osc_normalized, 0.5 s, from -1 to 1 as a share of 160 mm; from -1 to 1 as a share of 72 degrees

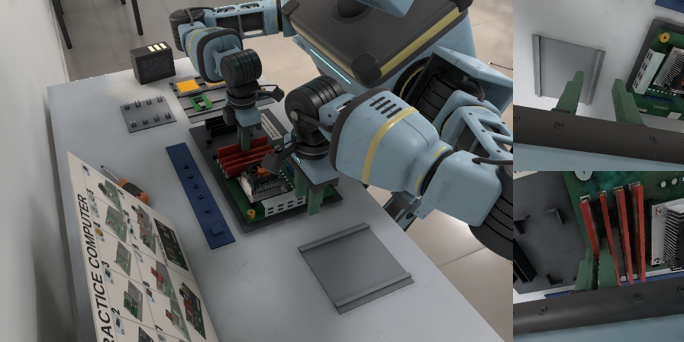R 362 -57 71, 0 0 -100, 0 100 0, 5. L 360 254 162, 0 -1 -100, 1 -100 1, 39. Base. Camera 659 735 732, -29 -69 -66, -92 40 -2

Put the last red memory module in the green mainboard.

[-0.002, 0.001, -0.026, 0.000, 0.000, 0.000, 0.92, 0.000, 0.000, 0.000, 0.000, 0.000, 0.000, 0.29, 0.000, 0.000, 0.000]
